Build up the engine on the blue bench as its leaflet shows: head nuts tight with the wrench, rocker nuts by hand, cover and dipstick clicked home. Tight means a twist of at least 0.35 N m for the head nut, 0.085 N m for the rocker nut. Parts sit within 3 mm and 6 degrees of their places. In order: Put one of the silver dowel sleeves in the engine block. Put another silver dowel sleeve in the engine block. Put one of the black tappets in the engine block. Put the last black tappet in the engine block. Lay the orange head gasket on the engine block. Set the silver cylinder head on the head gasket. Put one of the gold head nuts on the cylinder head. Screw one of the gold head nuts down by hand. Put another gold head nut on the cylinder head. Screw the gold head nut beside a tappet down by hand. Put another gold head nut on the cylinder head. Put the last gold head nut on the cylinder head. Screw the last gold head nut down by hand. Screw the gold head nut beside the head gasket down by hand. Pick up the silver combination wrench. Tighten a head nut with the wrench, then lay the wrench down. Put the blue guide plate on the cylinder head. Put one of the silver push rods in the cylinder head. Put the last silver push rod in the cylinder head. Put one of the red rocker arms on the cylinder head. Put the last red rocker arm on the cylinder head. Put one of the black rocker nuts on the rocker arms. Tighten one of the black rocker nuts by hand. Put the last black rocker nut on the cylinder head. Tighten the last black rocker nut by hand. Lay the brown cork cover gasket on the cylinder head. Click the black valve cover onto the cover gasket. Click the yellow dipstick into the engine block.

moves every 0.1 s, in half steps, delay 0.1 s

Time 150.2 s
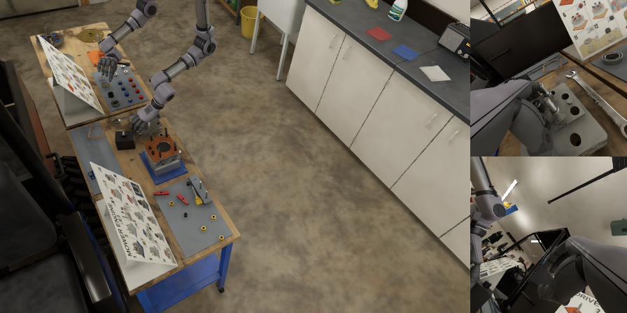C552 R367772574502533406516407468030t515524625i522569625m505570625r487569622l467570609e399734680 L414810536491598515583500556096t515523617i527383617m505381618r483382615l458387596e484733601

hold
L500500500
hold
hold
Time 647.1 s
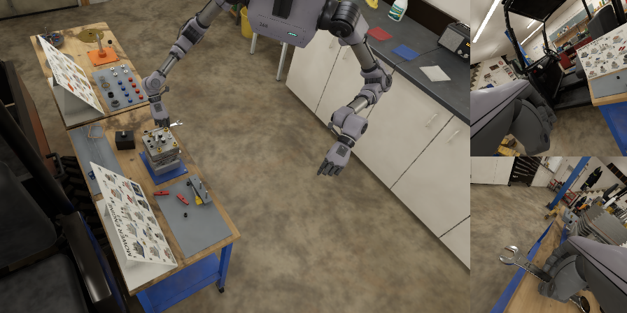C552 R437815537501600498549497413019t515528625i522562625m505562625r489540566l473538560e469720603 L606749427474594476546534582000t521456580i520453625m505456574r489460566l473463560e674712527

Rt500507499i499495500m500495500
Rt500508499i499494500m500495500
Rt500505499i500499500m500499500
Rt500508498i500498499m500498499r500500499l500500499
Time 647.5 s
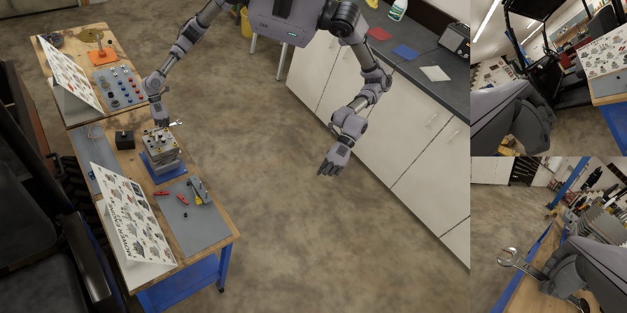C552 R437814537501600498550497413012t515530625i521557626m505557626r489540566l473538560e469720603 L606749427474594476546534582000t521456580i520453625m505456574r489460566l473463560e674712527

Rt500511497i500497498m500497498r500500497l500500497
hold
Rt501511497i500496498m500496498r500500497
Ri500497499r500500497l500500498
hold
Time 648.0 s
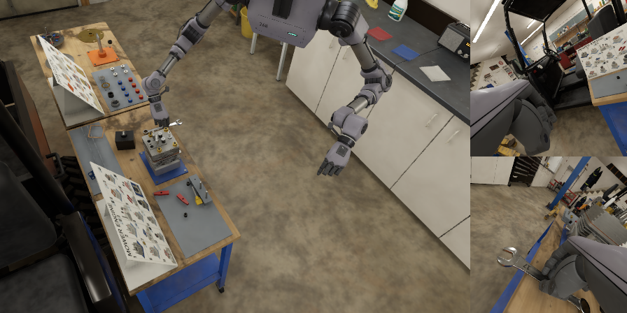C552 R437814537501600497550497413009t515532625i521555625m505557625r489540563l473538557e469720603 L606749427474594476546534582000t521456580i520453625m505456574r489460566l473463560e674712527

Rr500500497l500500498
Rt501508498i500499500m500497499
Rt500503500m500499500r500500501l500500501
Rt500499500i500501500m500501500
Rl500500501
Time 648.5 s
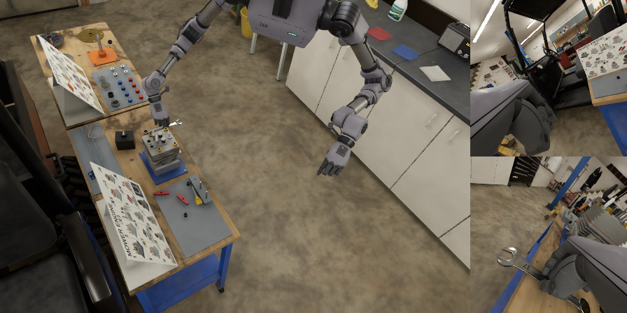C552 R437814537501600497550497413009t515532625i521555625m505556625r489540560l473538555e469720603 L606749427474594476546534582000t521456580i520453625m505456574r489460566l473463560e674712527

Rt500499500i500502500m500502500
Rt500499500i500502500m500502500
Rt500497500i500504500m500504500
Rt500495500i501506500m500504500
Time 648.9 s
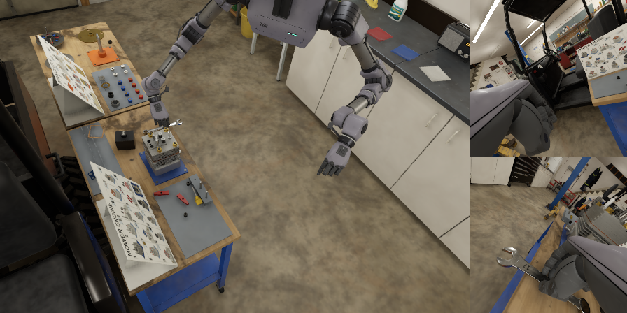C552 R437814537501600497550497413011t515531625i521556624m505558625r489540561l473538556e469720603 L606749427474594476546534582000t521456580i520453625m505456574r489460566l473463560e674712527

Rt500495500
Rt500494500i500502500
Ri500499500
R502506502
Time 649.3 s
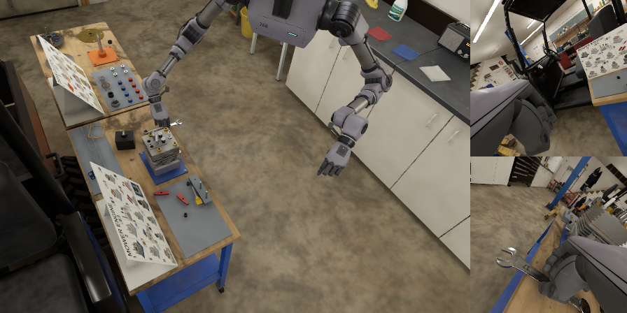C552 R437815537501600497549497413018t515528624i522562624m505562625r489540561l473538556e469720603 L606749427474594476546534582000t521456580i520453625m505456574r489460566l473463560e674712527

R500508502t500495501
R501508504t500495501
hold
R503510503t499494502
Rt499497501i500501501m500499500r500500505l500500504
Rt499502501i500498501m500496501
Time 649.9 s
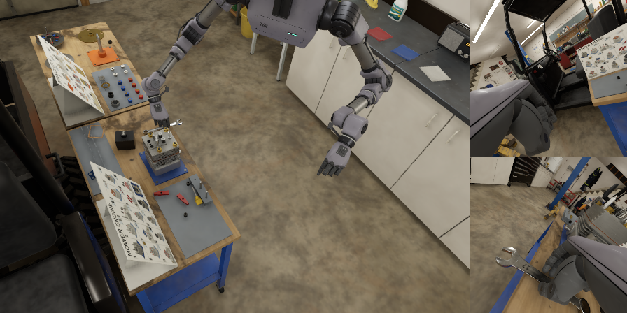C552 R437815537501600497549497413017t516528624i522560624m505562625r489540561l473538556e469720602 L606749427474594476546534582000t521456580i520453625m505456574r489460566l473463560e674712527

Rt499498501l500500503
Ri500495500m500495500r500500501
Rt499499500i500499499m500499499
R505510503t499505499i500498499m500498498r500500499l500500499
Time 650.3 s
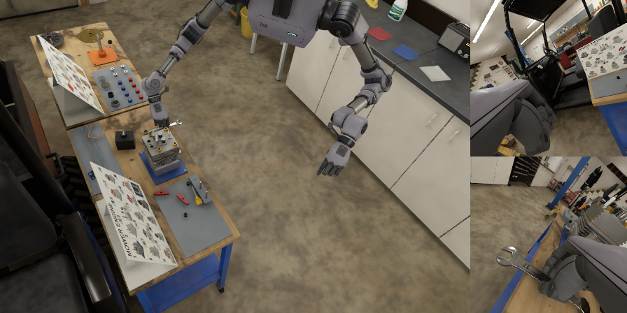C552 R436815537501600498549497413014t516530624i521559626m505559626r489540566l473538560e469720602 L606749427474594476546534582000t521456580i520453625m505456574r489460566l473463560e674712527

Rt499507499i500498499m500498499r500500497l500500498
Rt500506499m500497499l500500497
Rr500500497
Ri500497499r500500497l500500498
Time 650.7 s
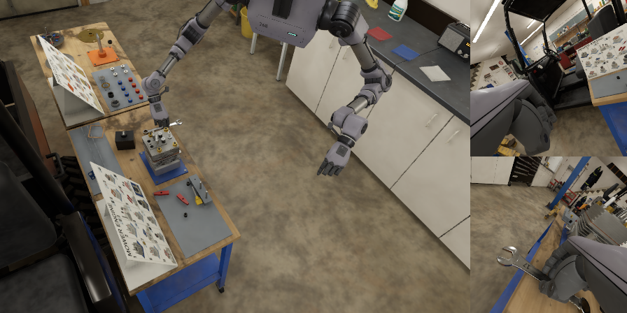C552 R436815537501600498550497413012t516531624i521558625m505558625r489540564l473538558e469720602 L606749427474594476546534582000t521456580i520453625m505456574r489460566l473463560e674712527

Rm500497499l500501498
Rr500501498
R506506499
R506504499
R504502501t500506499l500500499
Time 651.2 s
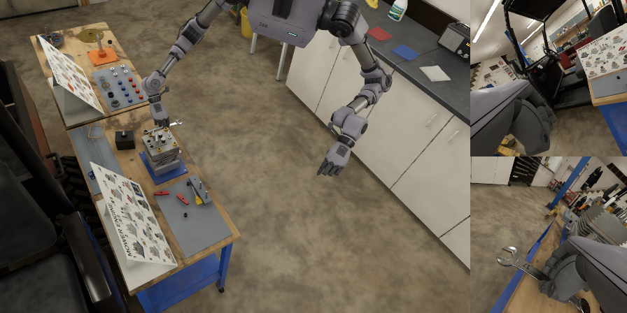C552 R437815537501600498550497413011t515531624i521558625m505558625r488541560l473538555e469720603 L606749427474594476546534582000t521456580i520453625m505456574r489460566l473463560e674712527

R504498501
R502496500t501507499r500500499
R500496498t501505499i500497500m500497499
R499498496t500504499i500498500
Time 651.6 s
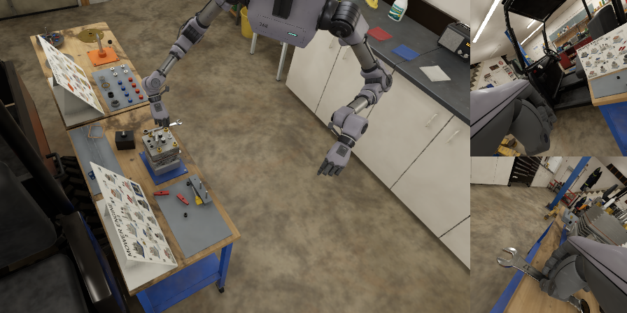C552 R437814537501600497550497413005t516535623i521556624m505556624r488541560l473538554e469719603 L606749427474594476546534582000t521456580i520453625m505456574r489460566l473463560e674712527

R499498496t500504499i500497500m500497499l500501499
Rt500505499i500498499r500501498
Rt500502500i500499500r500501499
Rt500503500i500498500m500498500r500501499l500500499
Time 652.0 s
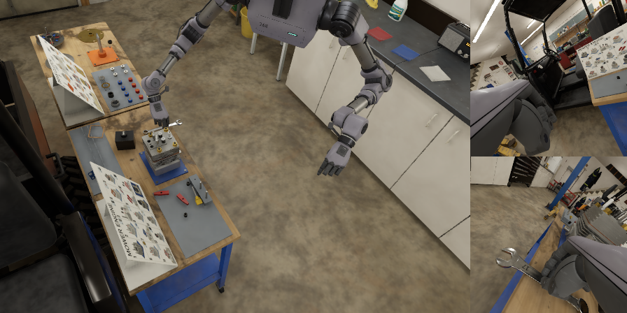C552 R437814537502600497549497413000t516539622i521553624m505553624r488542558l472539553e468719603 L606749427474594476546534582000t521456580i520453625m505456574r489460566l473463560e674712527

R500500500t500503499i500498500m500498500r500500499
Rt500504499i500497499m500497500l500501498
Ri500497499r500500499l500501499
R500498500t500501500i500501500m500501500r500500501l500500501
R500494500t500495501i501506501m500507501r500499505l501498505
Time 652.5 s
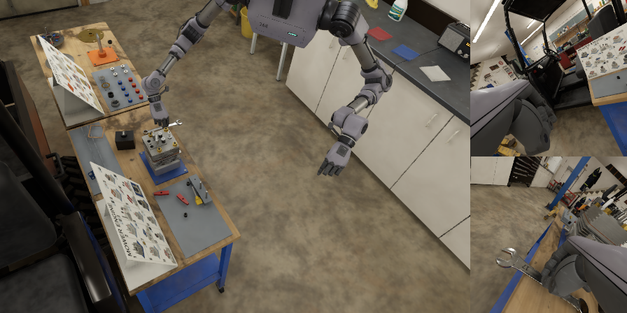C552 R437814537502600497549497413000t515541622i521552624m505550624r488542557l472540551e468719603 L606749427474594476546534582000t521456580i520453625m505456574r489460566l473463560e674712527

R500492500t500492502i501509501m500511502r500497507l500499506
R500492500i501508501r500498507l500499505
Rl500499504
hold
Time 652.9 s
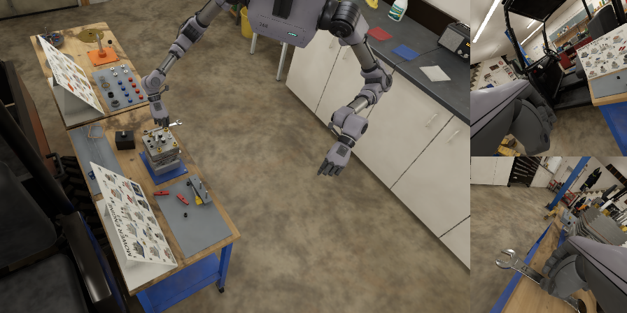C552 R437812537502600497549497413010t515534624i522560625m505560625r489540564l473539557e468719604 L606749427474594476546534582000t521456580i520453625m505456574r489460566l473463560e674712527

hold
Rt499498500i500502500m500500499
Rt499489502i501513503m500492493
Rt499474502i502528502m500482476
Rt500464500i503536500m500483461
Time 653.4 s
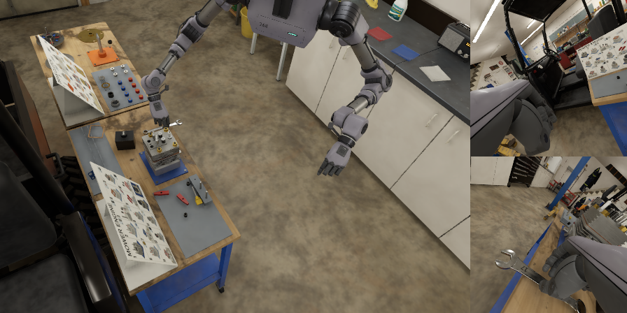C552 R437812537502600497549497413017t515530625i522565626m505559624r489540566l473537560e468718604 L606749427474594476546534582000t521456580i520453625m505456574r489460566l473463560e674712527

Rt501466497i503530497m500491462
Rm500500474
Rm500501488
hold
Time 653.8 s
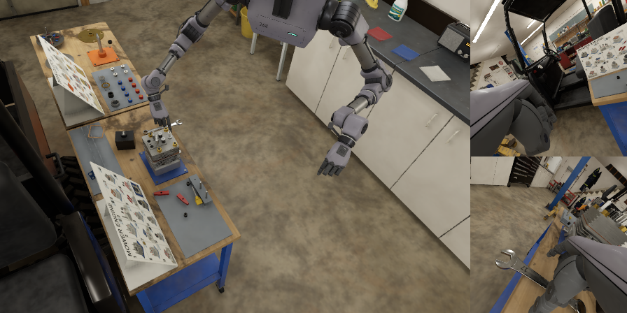C552 R437812537502600497549497413067t515491624i526604625m505543579r489540566l473537560e468719604 L606749427474594476546534582000t521456580i520453625m505456574r489460566l473463560e674712527

hold
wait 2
Rt500505501i500498500
R500502500498504500500t500509501i500495500
R498504500498506498500t499511501i499492500
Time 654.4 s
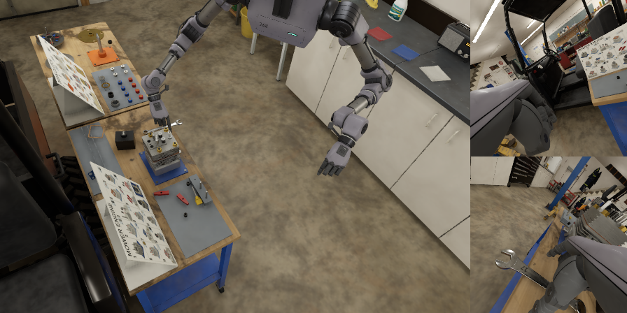C552 R437812536502600497549496413066t515491624i525601626m505543575r489540566l473537560e468719604 L606749427474594476546534582000t521456580i520453625m505456574r489460566l473463560e674712527

R498506500500508498500t500511499i500493499
R498506498500508498500t500511494
R500508500500508500500t500511489i499495497
R498508500498510500500t500511486i499493493
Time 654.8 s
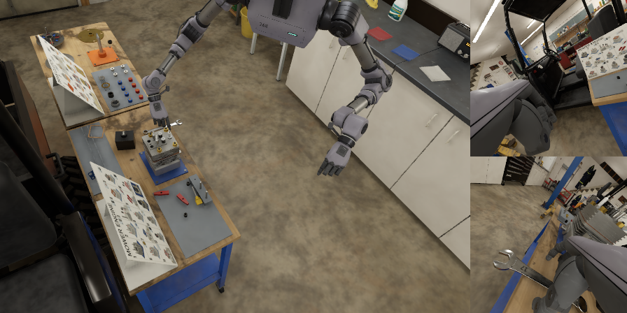C552 R436813536503600496544495410046t515506621i525591626m505543575r489540566l473537560e468719604 L606749427474594476546534582000t521456580i520453625m505456574r489460566l473463560e674712527

R498506500498510498500t500510489i499490489
R498506500500510498500t500510494i499490486
R498506500500508500500t500510498i499491491
R498506500500508500500i499491495
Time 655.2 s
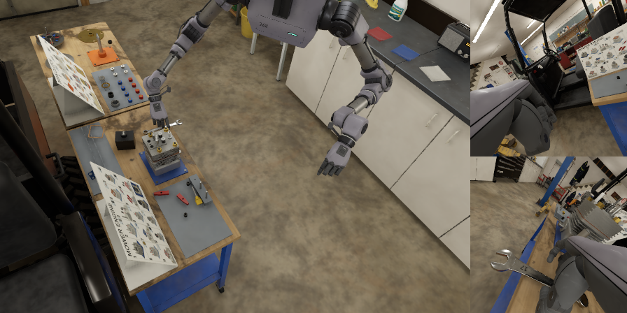C552 R436815536503600495538494408026t515519609i524578612m505543575r489540566l473537560e469719605 L606749427474594476546534582000t521456580i520453625m505456574r489460566l473463560e674712527

R498506500498508498500i499491499
R498506500498508498500i499495500
R500506500500506500500i500496500
R500506500500506500500
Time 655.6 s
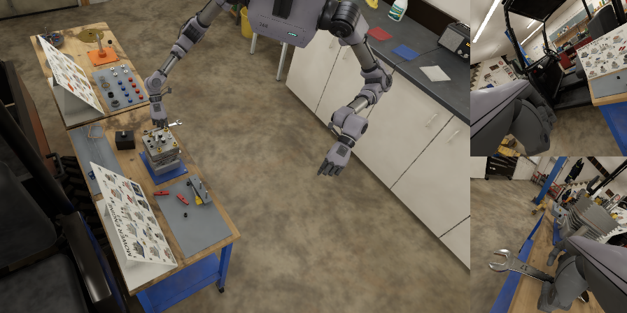C552 R435816536503600494533493406016t515525608i523569610m505543575r489540566l473537560e469719605 L606749427474594476546534582000t521456580i520453625m505456574r489460566l473463560e674712527

Rt500497500
Rt500501499i499496498m500500498r500500499l500500498
Rt500501500i500501500m500500499r500500501l500501500
Ri500498500r500501500
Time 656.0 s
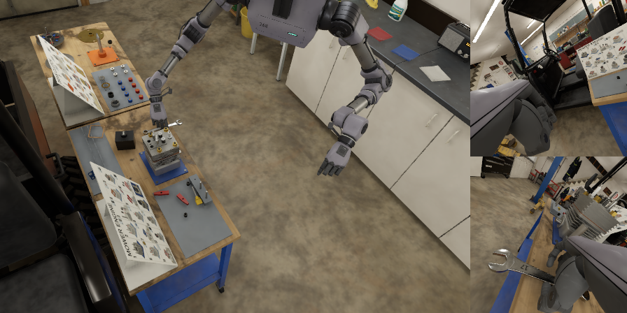C552 R435817536503600494531493405014t515525608i523566609m505543574r489540565l473537559e470720605 L606749427474594476546534582000t521456580i520453625m505456574r489460566l473463560e674712527

Ri500502501m500500501r500500501l500500501
hold
R500502500
R500504500
R500508498
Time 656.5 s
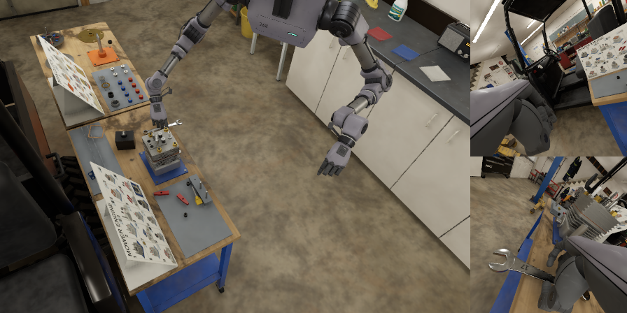C552 R435817536503600494531493405014t516526608i523567610m505543574r489540566l473538560e470720605 L606749427474594476546534582000t521456580i520453625m505456574r489460566l473463560e674712527

R500510500
R500510500
R500508502
R500506500
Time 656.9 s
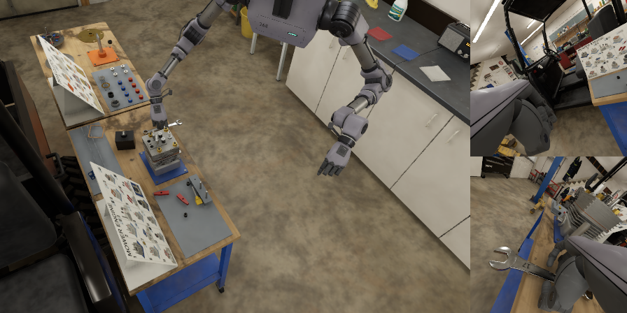C552 R436819536503600494531493405014t516526608i523567610m505543574r489540566l473538560e470721603 L606749427474594476546534582000t521456580i520453625m505456574r489460566l473463560e674712527

R500506500
Rt500503500i500497500
Rt500504501i500495500
hold
Ri499495500
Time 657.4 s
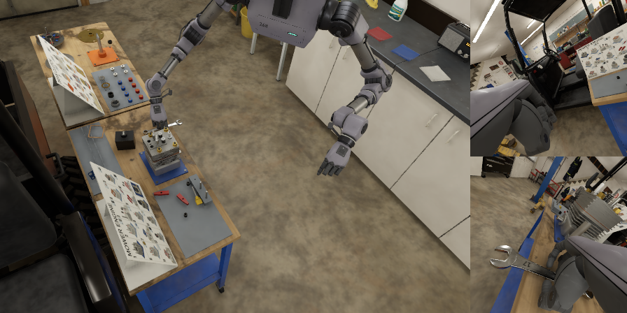C552 R435819537503600494531494405011t516527607i523565610m505543574r489540566l473538560e470721602 L606749427474594476546534582000t521456580i520453625m505456574r489460566l473463560e674712527

Rt499502501i499495500
Ri499495500
Rt499502501i500501500
Rt499501501
